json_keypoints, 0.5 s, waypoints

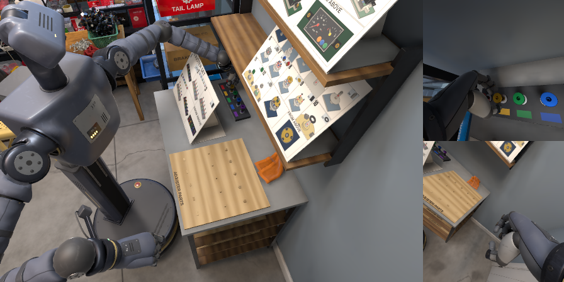R 442 -300 352, 0 0 -100, 76 65 0, 11, tips 17 28 107, 17 66 108, 6 43 74, -10 40 66, -21 39 60. L 417 696 78, -6 -13 -99, -42 -89 14, 30, tips 15 -25 124, 24 -69 125, 6 -69 126, -10 -41 64, -22 -40 58. Base. Camera 661 -401 1082, -19 55 -81, 95 31 -1
{"right": {"points": [441.9, -301.0, 471.7, 429.6, -310.6, 351.7, 453.5, -290.3, 351.7], "thumb": [17.0, 28.3, 106.6], "index": [17.3, 65.9, 108.3], "middle": [6.4, 43.3, 73.9], "ring": [-9.6, 40.1, 65.7], "little": [-20.9, 39.0, 59.6]}, "left": {"points": [424.1, 712.1, 197.0, 406.3, 674.2, 81.8, 427.4, 718.6, 74.6], "thumb": [14.7, -24.7, 124.4], "index": [23.7, -69.4, 125.1], "middle": [5.6, -69.3, 125.8], "ring": [-9.7, -41.0, 63.9], "little": [-21.6, -39.8, 58.2]}, "base": [0.0, 0.0, 0.000]}

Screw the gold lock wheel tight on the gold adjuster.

{"right": {"points": [442.0, -301.0, 471.6, 429.6, -310.7, 351.6, 453.7, -290.2, 351.7], "thumb": [17.0, 28.4, 106.6], "index": [17.1, 65.8, 108.2], "middle": [6.4, 43.4, 73.1], "ring": [-9.6, 40.0, 65.7], "little": [-21.3, 39.1, 58.9]}, "left": {"points": [406.0, 710.4, 188.7, 430.6, 677.0, 73.4, 401.3, 716.8, 66.4], "thumb": [14.9, -24.9, 124.4], "index": [23.7, -69.6, 125.1], "middle": [5.5, -69.1, 125.8], "ring": [-9.7, -39.9, 65.7], "little": [-20.8, -38.8, 59.8]}, "base": [0.0, 0.1, 0.000]}
